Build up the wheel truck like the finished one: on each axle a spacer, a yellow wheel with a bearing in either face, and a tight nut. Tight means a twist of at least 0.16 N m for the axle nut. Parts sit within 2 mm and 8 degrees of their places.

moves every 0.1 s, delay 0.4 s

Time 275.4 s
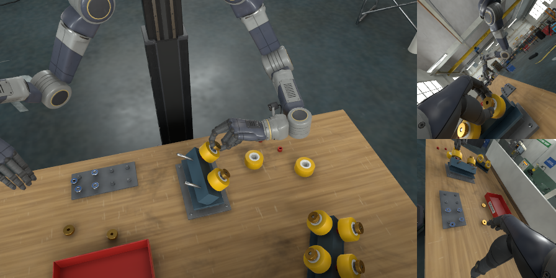C550 R370679376500600500586500449096t515488623i521606624m504606625r487607622l472604602e378666442 L506686402431570482572567483021t515470624i523435625m506433625r490457556l478458551e561669477

L499499500473527493500
L499499501475525494500
L499499501479522495500
L499499501485516496500e502488488
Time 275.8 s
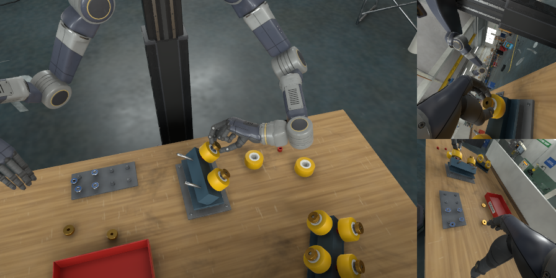C550 R370679376500600500586500449096t515488623i521606624m504606625r487607622l472604602e378666442 L506686402430570483560543432021t514470624i523435625m506433625r490457556l478458551e565660463

L499499501490510497500
L499499501494506498500
hold
hold
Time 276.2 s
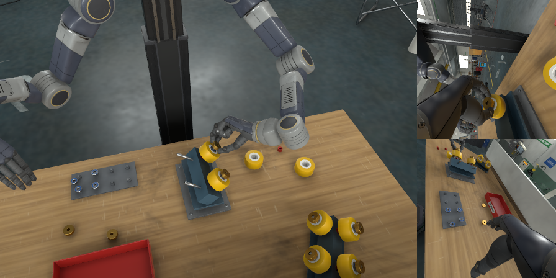C550 R370679376500600500586500449096t515488623i521606624m504606625r487607622l472604602e378666442 L506686402431570483536513408021t514470624i523435625m506433625r490457556l478458551e566656458

Lt500488497i499506499m500506498
Lt500496499i500502499m500502499
Lt500501500i500499500m500499500
Lt500502500i500498500m500498500
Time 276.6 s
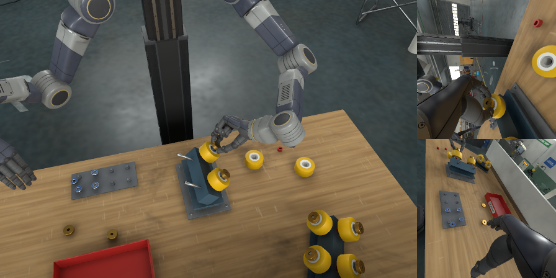C550 R370679376500600500586500449096t515488623i521606624m504606625r487607622l472604602e378666442 L506686402431570483526502404021t514470624i523435625m506433625r490457556l478458551e566653456

Lt500503500i500497500m500497500
Lt499504500i500496500m500496500
L500500502t500506500i500494500m500496500r500501502l500500502
Li500496500r500502506l501502505
Lr500501505l500501503
Lr500501503l501502505
L501500501501499500500r500502503l500501504
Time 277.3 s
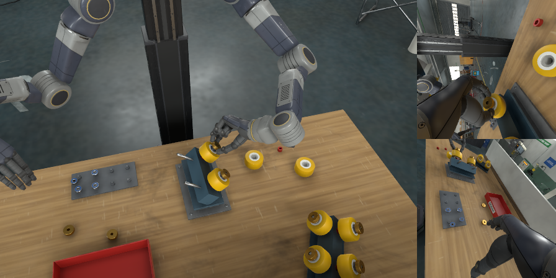C550 R370679376500600500586500449096t515488623i521606624m504606625r487607622l472604602e378666442 L505686402431570483526502404030t514475624i524431625m506429625r490457556l478458551e566653456

L501499501504496501500r500502503
L500499501508492503500r500501503
L500500501514485504500l500500501
L500500502521478505500r500499502
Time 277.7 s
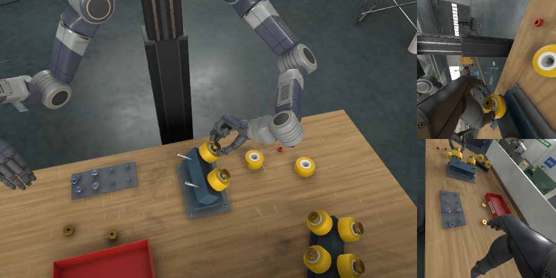C550 R370679376500600500586500449096t515488623i521606624m504606625r487607622l472604602e378666442 L505686402431570483527502404036t514479624i524428625m506427625r490459561l478460555e566653456

L501500502527472507500e499516520
L501500501531468509500
L501499501533466509500
L500499502533465509500e490524540
